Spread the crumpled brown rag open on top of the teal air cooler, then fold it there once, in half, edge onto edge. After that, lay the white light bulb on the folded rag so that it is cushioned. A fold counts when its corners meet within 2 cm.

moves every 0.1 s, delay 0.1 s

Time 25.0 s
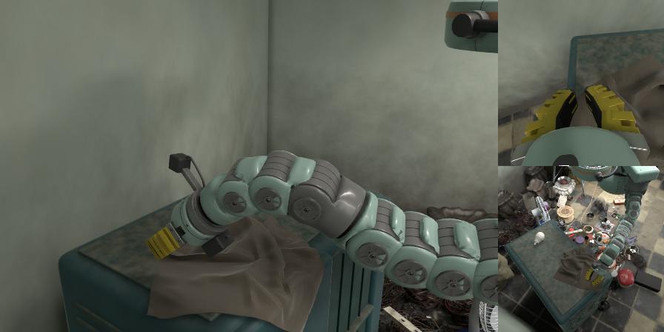C520 R468582405433563540550499586014e540565375

R507500551505507508510
R508504550505507507500
R508505548505507506500
R507505538503506505500
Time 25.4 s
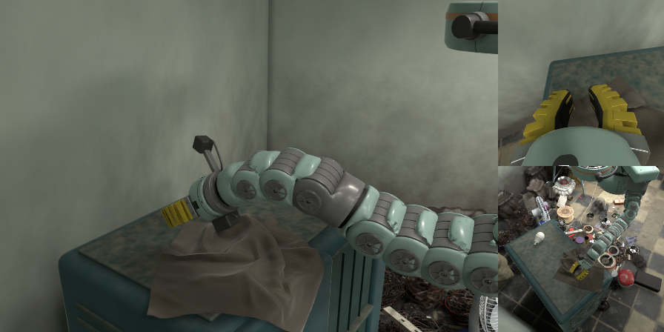C520 R471581427430551550558499581025e543568385

R505504526502504504500
R502502513
R501501504501501501500
R500500500
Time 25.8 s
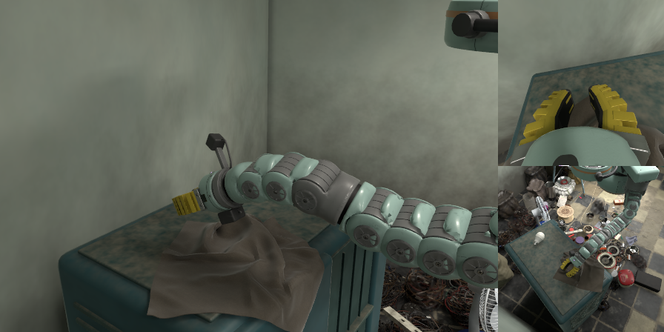C520 R473582439431546556563500578025e544568390

hold
hold
hold
Re499504503
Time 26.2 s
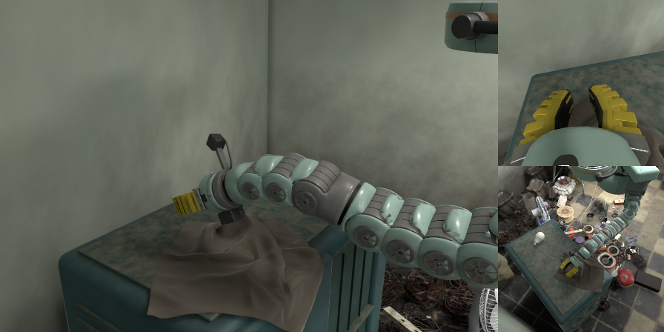C520 R473582439431545557563500577025e544568390

R500501500e499507505
Re500507505
R500500500500500500500
Re499505504
